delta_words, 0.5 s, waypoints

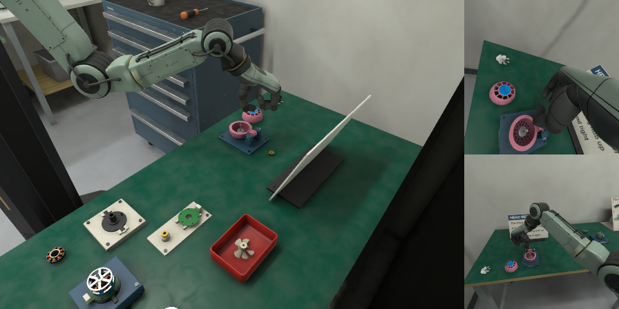R 84 481 748, -1 100 0, 98 1 20, 8, tips 22 37 129, 24 76 131, 8 52 89, -13 48 79. Base. Camera 569, 0 66 75, 100 -1 0

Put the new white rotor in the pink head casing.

R right 82 down 15 away 174 cw 3 close 1t500500500i500500500m500500500r500501500 B500500500
